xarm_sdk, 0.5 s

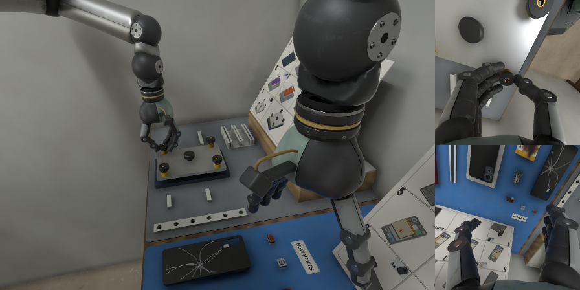R 398 -220 193, 0 0 -100, 0 100 0, 126, tips 0 -75 145, 23 74 147, 0 74 147, -23 74 147. L 410 295 66, 0 0 -100, -99 14 0, 21, tips 0 19 144, 23 -14 145, 0 -20 147, -23 -15 145. Base. Camera 188 -349 464, 46 71 -53, 82 -57 -5
right.set_servo_cartesian([397.7, -219.6, 193.5, 180.0, -0.1, 180.0])
right.set_gripper_position(850)
right.move_thumb(0.0, -75.3, 145.1)
right.move_index(23.0, 73.7, 146.7)
right.move_middle(0.0, 73.7, 146.7)
right.move_ring(-23.0, 73.7, 146.7)
left.set_servo_cartesian([409.8, 295.1, 66.2, -179.9, -0.2, -98.2])
left.set_gripper_position(141)
left.move_thumb(0.0, 18.8, 144.4)
left.move_index(23.0, -14.0, 145.2)
left.move_middle(0.0, -19.8, 146.8)
left.move_ring(-23.0, -14.8, 145.0)
base.move(0.0, 0.0, 0.0)

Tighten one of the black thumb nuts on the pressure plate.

right.set_servo_cartesian([397.8, -219.5, 193.3, 180.0, -0.1, 180.0])
right.move_index(23.0, 73.6, 146.8)
right.move_middle(0.0, 73.6, 146.8)
right.move_ring(-23.0, 73.6, 146.8)
left.set_servo_cartesian([410.8, 295.4, 68.5, -179.7, -0.2, -166.3])
left.set_gripper_position(42)
left.move_thumb(0.0, 11.5, 141.1)
left.move_index(23.0, -13.1, 145.2)
left.move_middle(0.0, -12.4, 144.7)
left.move_ring(-23.0, -13.5, 144.7)
